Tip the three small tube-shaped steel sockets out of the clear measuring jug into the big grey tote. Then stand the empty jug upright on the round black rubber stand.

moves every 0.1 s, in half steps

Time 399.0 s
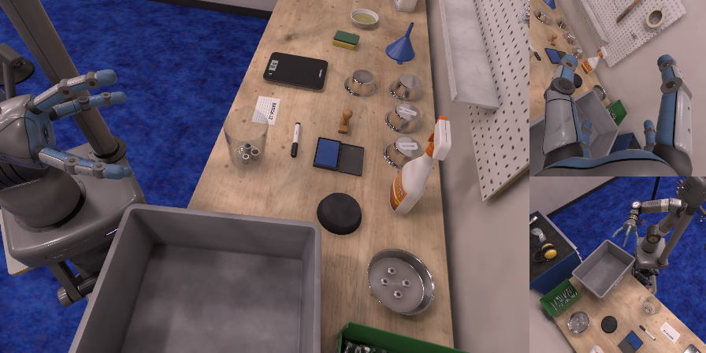C555 R458578319595518524527487405126t500427623i572500623m500572623r428500623e377559367

R498498499
R498502499
R498512499e500514500
R498526499e500530500
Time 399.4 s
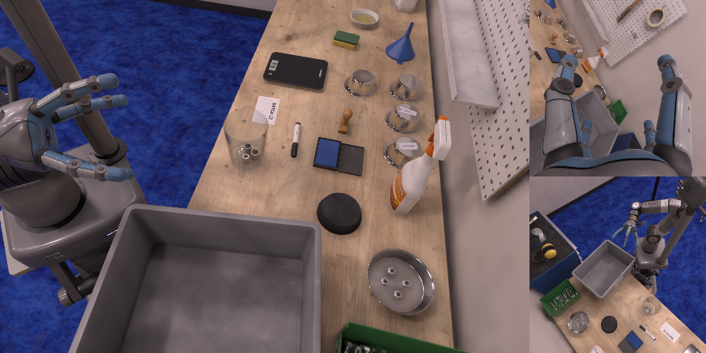C555 R458581319595518524527486405126t500427623i572500623m500572623r428500623e377560366

R498540499e500544500
R498546499e500546500
R498552499e501544498
R498546499e500542500
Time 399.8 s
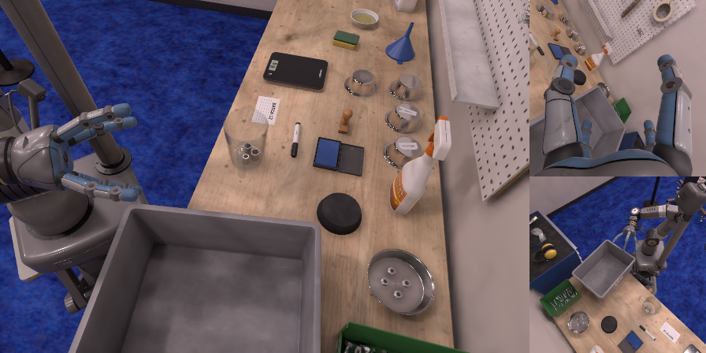C555 R458592319595518524527487405126t500427623i572500623m500572623r428500623e377569366

R496538499e500542500
R496536499e501542503
R498536499e500542500
R498538499e500542500
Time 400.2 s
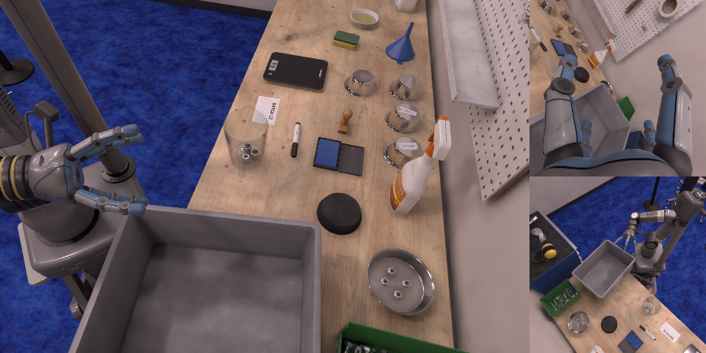C555 R458601319595518524527486405126t500427623i572500623m500572623r428500623e377578366

R498538499e500540500
R498538499e500540500
R498538499e500540500
R498538499e500540500
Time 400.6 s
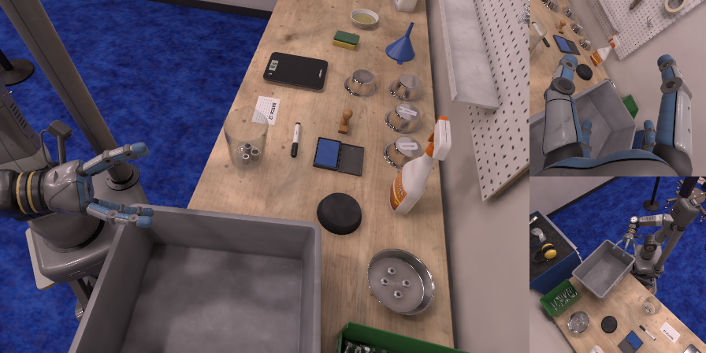C555 R458610319595518524527487405126t500427623i572500623m500572623r428500623e377587366

R498532499e499540502
R498524499e499542502
R497512501
hold
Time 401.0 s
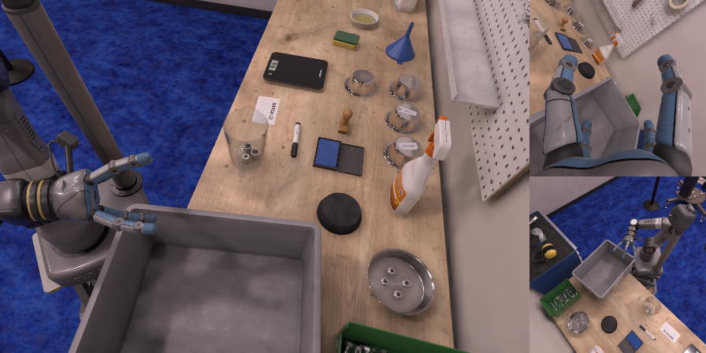C555 R458614319595518524527486405126t500427623i572500623m500572623r428500623e377595367

hold
hold
hold
R501504506494496498500t500502500i498500500m500498500r502500500
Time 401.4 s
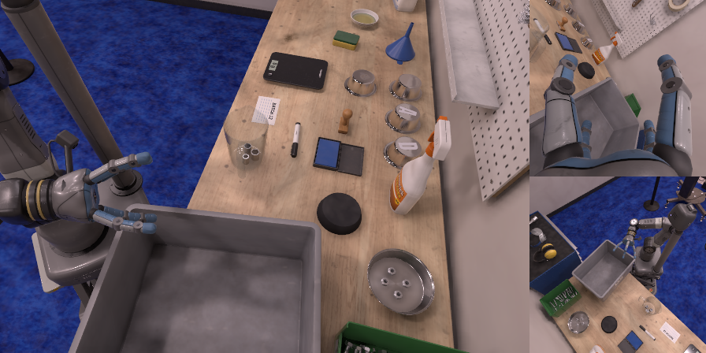C555 R458614319595518524527486405126t500427623i572500623m500572623r428500623e377595367

R506508513485490497500t500512500i488500500m500488500r512500500
R510516525473482494500
R512524537461474491500t500511499i489500499m500489499r511500499
R515528543453468491500t500507499i490500499m500490499r510500499
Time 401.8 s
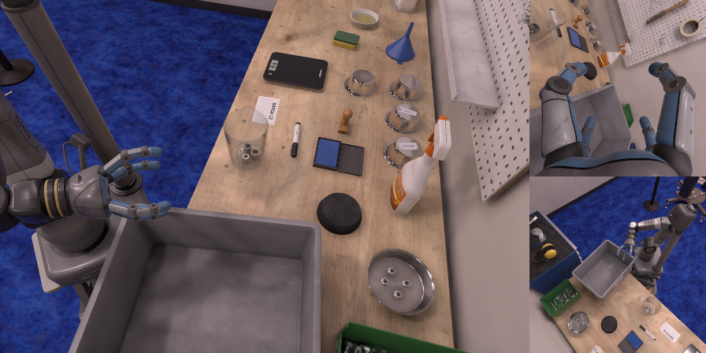C555 R460618324593519533537467413108t500439623i560500624m500560624r440500624e375594364

R517528547449466490500t500506500i489500500m500489500r511500500
R517528547449466490500t500505500i488500500m500488500r512500500
R517530547449466490500t500505500i489500500m500489500r511500500
R519530548449466490500t500506500i495500500m500495500r505500500
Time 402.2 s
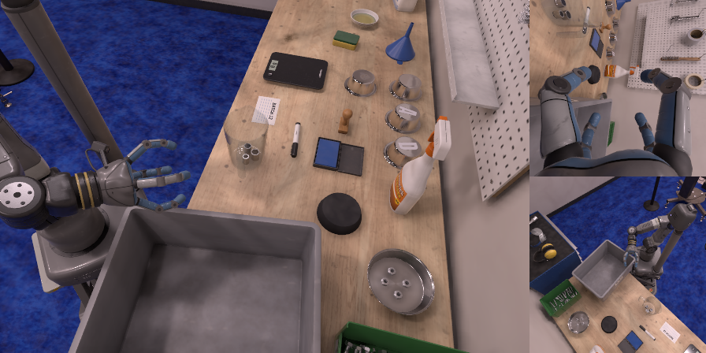C555 R465625337583529547553432449086t500447623i547500623m500547623r453500623e371593358

R519528548450466489500t500508500i496500500m500496500r504500500
R517530547450466489500t500503500i499500500m500499500r501500500
R517530547449468490500t500507500i483500498m500483498r517500498
R519530548449468490500t500501500i499500500m500499500r501500500
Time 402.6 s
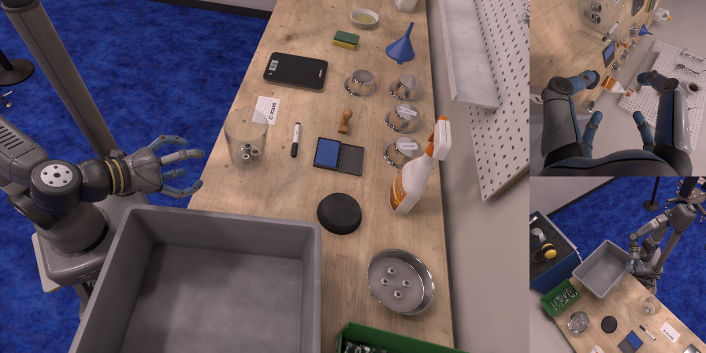C555 R469632348573543553554416493072t500454623i539500623m500539623r461500623e370591350

R521530548449466490500t500506499i493500499m500493499r507500499
R520530546450466489500t500501500i507500501m500507501r493500501
R521532545450468489500
R521532545449468490500
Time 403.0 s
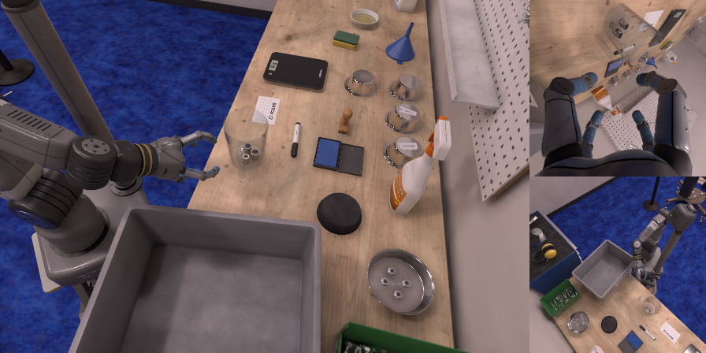C555 R474640358564557551543418538073t500456623i543500623m500543623r457500623e372590343

R523532546449466490500
R524534547450466489500
R523536546450468489500
R522534543452468490500
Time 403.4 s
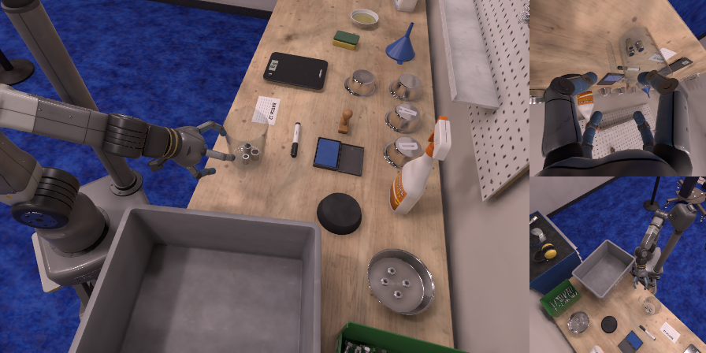C555 R479648367558569543526434571075t500456623i544500623m500544623r456500623e380588338

R521530540456470490500
R515522529469480492500
R508514517482488495500
R503506507491494499500
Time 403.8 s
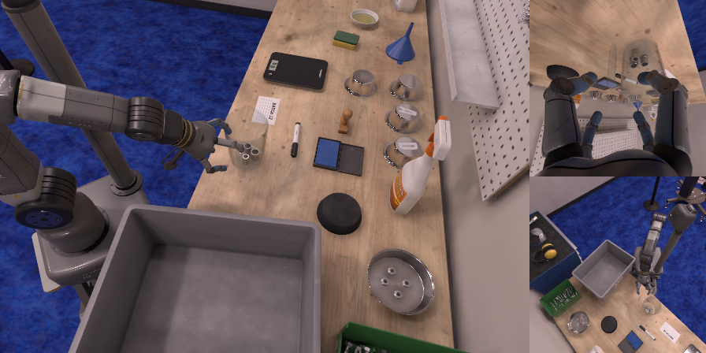C555 R483654374556576534509454589075t500456623i544500623m500544623r456500623e388588339

R499500502
hold
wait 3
R497496498
R495496497
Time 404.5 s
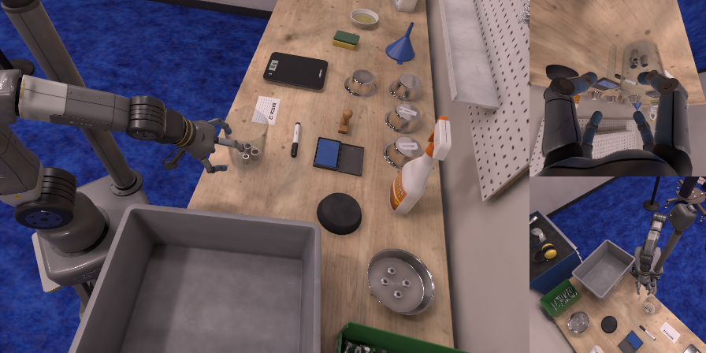C555 R483654374555576534509455589075t500456623i544500623m500544623r456500623e388588339

hold
hold
hold
R502504504t500505500i495500500m500495500r505500500
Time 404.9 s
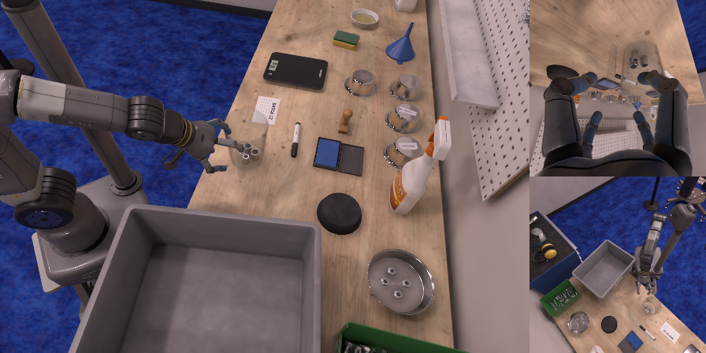C555 R482654373555576534509455589075t500456623i544500623m500544623r456500623e388588339

R509512508
R517524514t500505500
R522534517t500505500i495500500m500495500r505500500
R524536518t500505500i495500500m500495500r505500500
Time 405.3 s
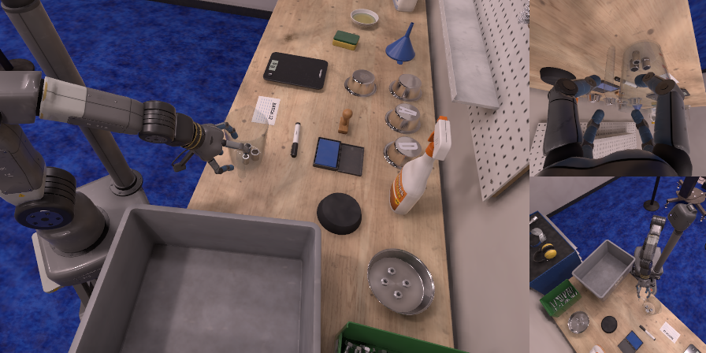C555 R487660377555576534509455589063t500462623i538500624m500539624r462500624e394588340

R523532515t500505500i494500500m500494500r506500500
R515526510498500499500t500505500i494500500m500499500r506500500
R510516507t500505500i494500500r506500500
R503506502t500505500i494500500r506500500
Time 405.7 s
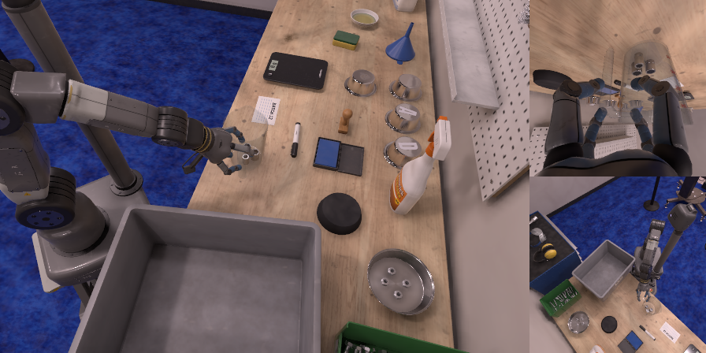C555 R491665379556576533509455589056t500467623i533500624m500536624r467500624e401589343

Rt500505500i494500500r506500500
Rt500505500i494500500r506500500
Rt500499500i494500500r506500500
Rt500499500i494500500r506500500
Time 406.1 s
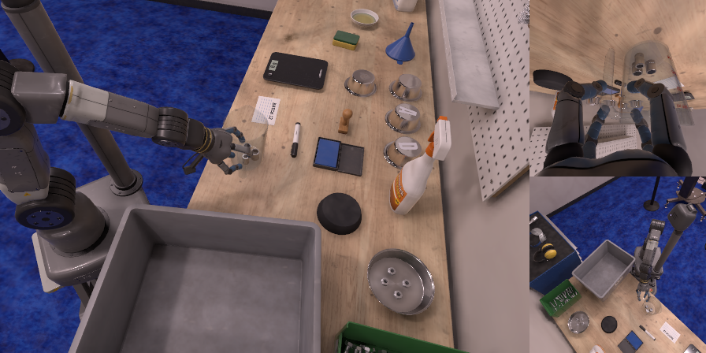C555 R491665379556576533509455589054t500470623i525500624m500538623r475500624e401589343

Ri494500500r506500500
Ri494500500r506500500
R497498501i494500500r502500500
Ri494500500
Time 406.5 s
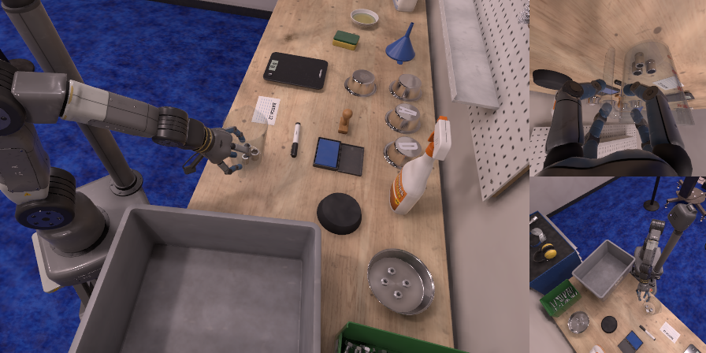C555 R491665379556576533509455589055t500469623i519500624m500538623r478500624e401589343

Ri494500499r499500499
Ri493500499
Ri494500500
Ri495500500
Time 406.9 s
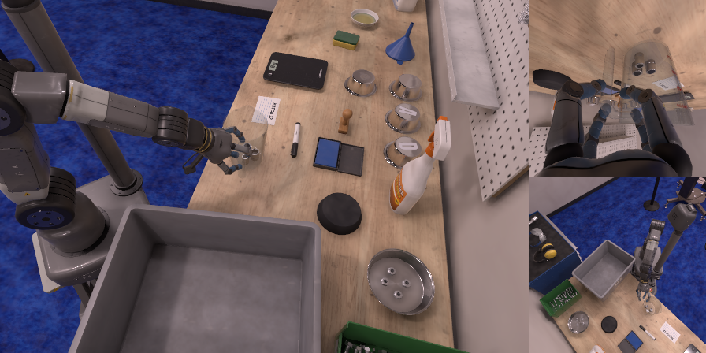C555 R491665379556576533509455589055t500469623i513500623m500538623r477500623e401589343

Ri495500500
Ri494500500
Ri494500500
Ri494500500
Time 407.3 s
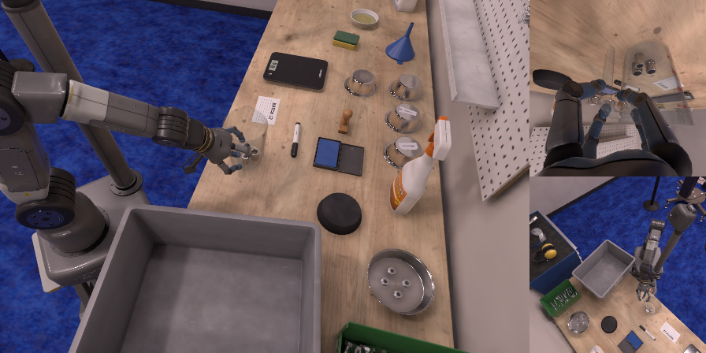C555 R491665379556576533509455589055t500469623i508500624m500538623r477500623e401589343

Rt500507498i491500495m500490498r509500497
Rt500517494i481500485m500476492r522500489
Rt500519493i480500483m500474491r524500487
Rt500518492i484500485m500476490r522500487
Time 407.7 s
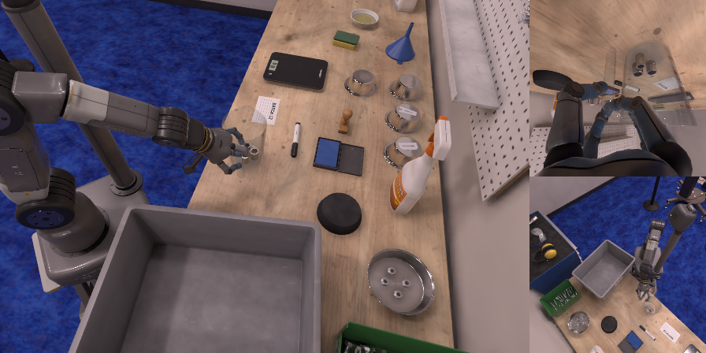C555 R491665379556576533509455589045t500473622i494500615m500532622r484500621e401589343

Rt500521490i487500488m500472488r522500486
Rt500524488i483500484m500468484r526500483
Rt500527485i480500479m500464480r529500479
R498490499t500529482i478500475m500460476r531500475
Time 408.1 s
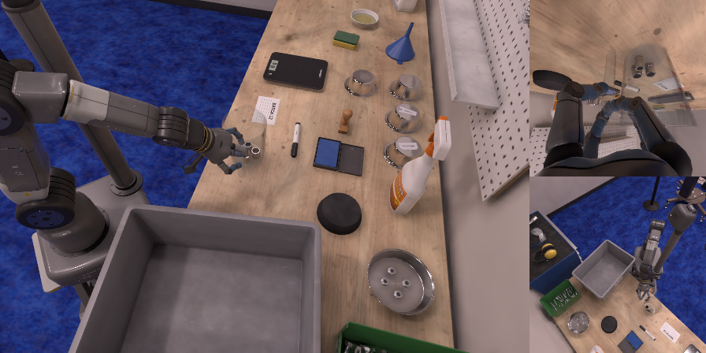C555 R491665379555576533509455589044t500474622i493500615m500531621r486500620e402589343

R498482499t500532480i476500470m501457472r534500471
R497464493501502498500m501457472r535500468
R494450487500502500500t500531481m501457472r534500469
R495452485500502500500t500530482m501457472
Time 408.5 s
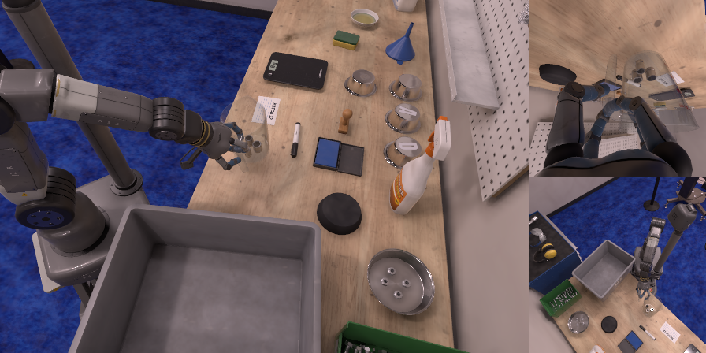C555 R490658377556577532510456589040t500477620i494500615m500531621r487500619e398588342

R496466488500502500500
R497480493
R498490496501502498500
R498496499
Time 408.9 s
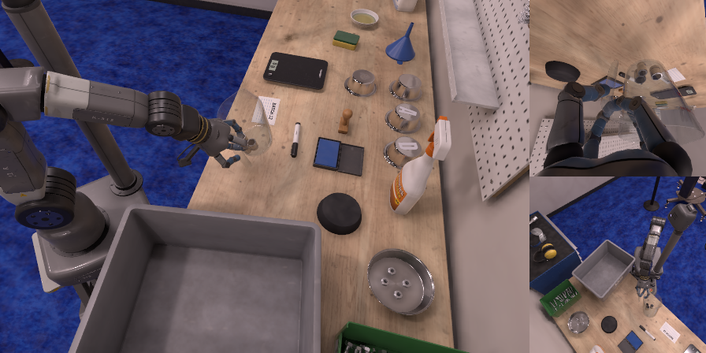C555 R490655376556577530511457590039t500477620i494500615m500530621r487500619e396588341

hold
R497496501503500499500
R497490501
R496480499t500527483e500484500
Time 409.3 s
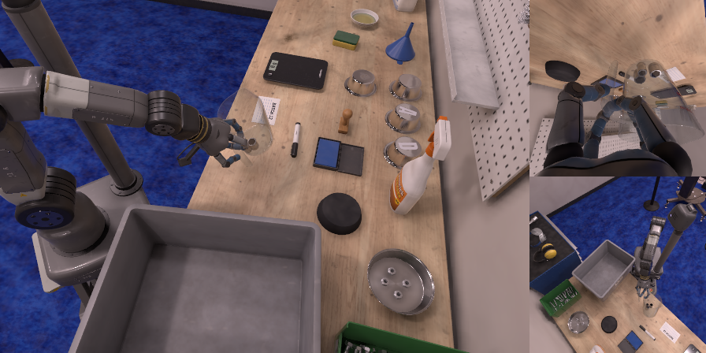C555 R490654376556577531511456589039t500477620i494500615m500530621r487500619e396588341

R496468499e502470501
R498458499e502460501
R498452499e500460500
R497446501e498460499
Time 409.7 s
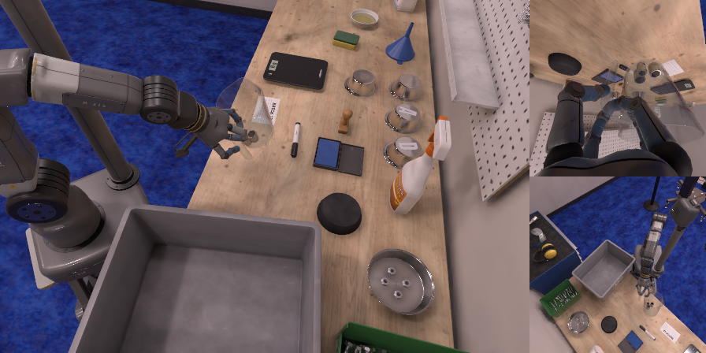C555 R490645376556577531511456589039t500477620i494500615m500530621r487500619e396581341

R497450501e498460499
R497456501e502460501
R497458501e502458501
R497456501e502458501
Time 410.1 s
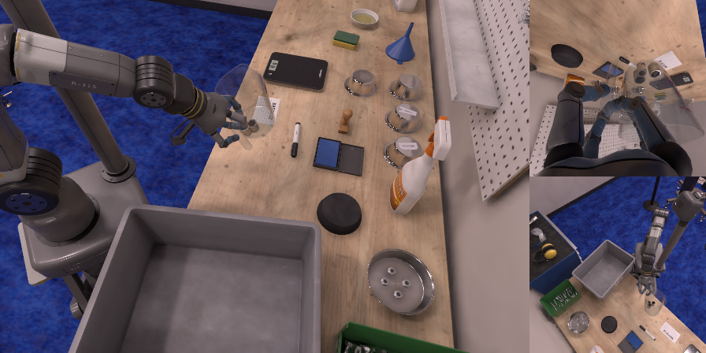C555 R490636376556577531511456589039t500477620i494500615m500530621r487500619e396572341

R496456499e500458500
R497454498e500458500
R498454499e500458500
R497458501e502458501
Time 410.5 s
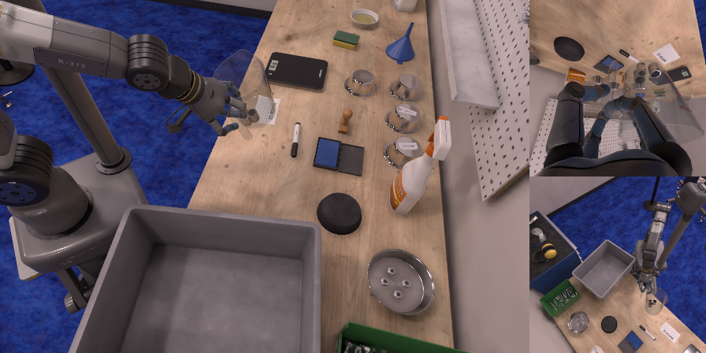C555 R490627376556577531511456589039t500477620i494500615m500530621r487500619e395562341

R497456501e502458501
R497454501e500458500
R496454499e500458500
R496456499t500527484m501458471e500458500
